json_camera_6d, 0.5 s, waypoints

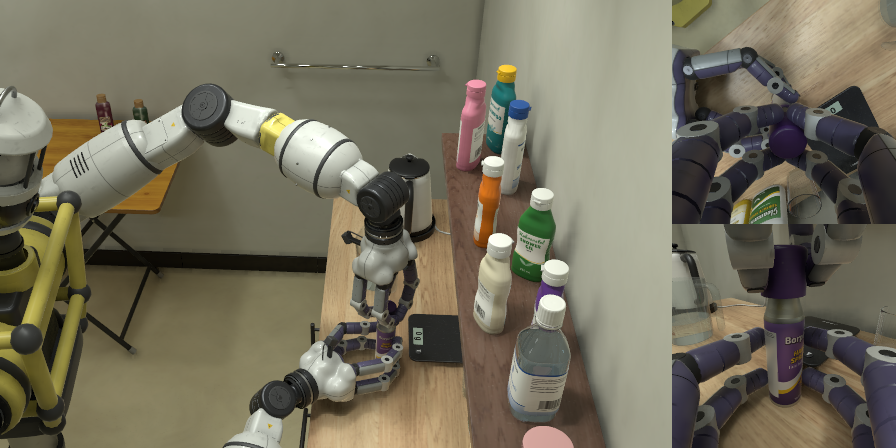R 116 294 1928, 76 -30 58, 65 45 -61, 40, tips 30 -32 234, 29 34 234, -29 34 234, -29 -33 234. L 118 207 1863, 6 78 62, 62 -52 59, 3, tips 30 15 232, 29 -13 231, -29 -8 231, -29 12 232. Camera 1439, 0 -81 -59
{"right": {"position": [0.116, 0.294, 1.928], "rotation": [0.081, -0.841, -0.536, 0.649, 0.452, -0.612], "gripper": 0.040, "thumb": [0.030, -0.032, 0.234], "index": [0.029, 0.034, 0.234], "middle": [-0.029, 0.034, 0.234], "ring": [-0.029, -0.033, 0.234]}, "left": {"position": [0.118, 0.207, 1.863], "rotation": [-0.782, -0.351, 0.515, 0.621, -0.515, 0.591], "gripper": 0.003, "thumb": [0.030, 0.015, 0.232], "index": [0.029, -0.013, 0.231], "middle": [-0.029, -0.008, 0.231], "ring": [-0.029, 0.012, 0.232]}}

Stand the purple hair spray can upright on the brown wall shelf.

{"right": {"position": [0.116, 0.294, 1.928], "rotation": [0.081, -0.841, -0.536, 0.649, 0.452, -0.612], "gripper": 0.025, "thumb": [0.029, -0.013, 0.227], "index": [0.029, 0.008, 0.226], "middle": [-0.029, 0.008, 0.225], "ring": [-0.029, -0.007, 0.225]}, "left": {"position": [0.117, 0.214, 1.870], "rotation": [-0.782, -0.337, 0.525, 0.620, -0.512, 0.595], "gripper": 0.000, "thumb": [0.030, 0.003, 0.226], "index": [0.029, 0.008, 0.222], "middle": [-0.029, 0.008, 0.222], "ring": [-0.029, -0.008, 0.223]}}
